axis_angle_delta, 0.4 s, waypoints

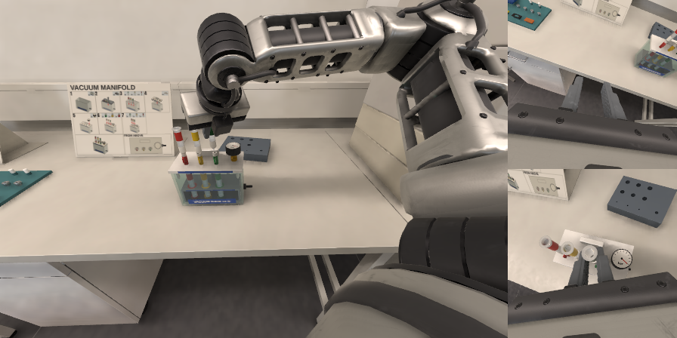R 474 -185 228, 67 -8 -74, -12 -99 0, 14. L 373 255 259, 71 -34 -62, -43 -90 0, 32. Base. Head -35 36. Camera 111 -51 392, 66 -47 -59, -58 -82 0

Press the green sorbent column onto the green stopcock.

right position: -0.1 -0.1 -0.7; gripper: 0.0
left position: 0.0 0.0 0.0
